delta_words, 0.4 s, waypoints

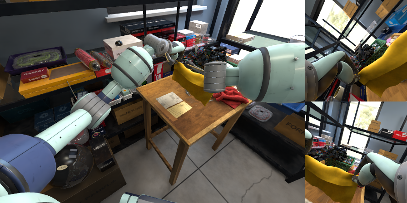R 244 296 439, 11 86 50, 75 -40 52, 0, tips 16 39 123, 16 55 124, 6 45 62, -10 44 56. L 124 297 623, 16 87 47, -73 42 -53, 0, tips 15 -39 123, 17 -55 124, 7 -45 63, -10 -43 56. Camera 1206, 0 68 73, 100 0 0

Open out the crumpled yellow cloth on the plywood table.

R right 56 down 8 near 10 tipaway 3 cw 1 tipright 5t503527487i505474487m500499501r500500500 L right 60 down 7 near 9 tipaway 5 cw 2 tipright 2t504474488i504525487m500500500r499501500
